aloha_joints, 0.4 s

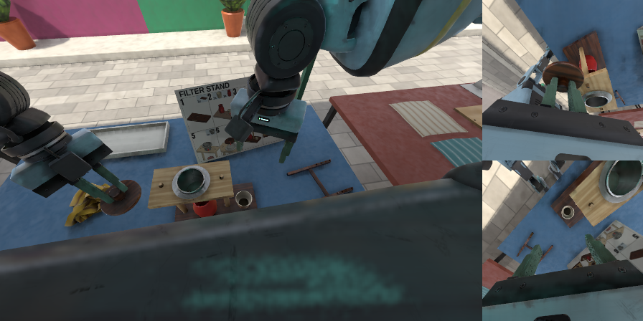R joints 137 29 -103 124 115 -78 117, 329 -88 323, 0 0 -100, 49 87 0, 84. L joints 117 66 -94 130 -63 86 109, 303 230 281, -23 -24 -94, 71 -70 1, 21. Torso joints 485. Base. Camera 126 -11 596, 56 -9 -83, -16 -99 0
[2.045, 1.151, -1.633, 2.269, -1.099, 1.494, 1.909, 0.19, 2.391, 0.514, -1.800, 2.159, 2.008, -1.365, 2.050, 0.77, 0.485, 0.000, 0.000, 0.000]

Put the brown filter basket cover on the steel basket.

[2.112, 0.888, -1.571, 2.145, -0.980, 1.534, 1.931, 0.07, 2.387, 0.514, -1.803, 2.159, 2.005, -1.362, 2.050, 0.77, 0.486, 0.000, 0.000, 0.000]
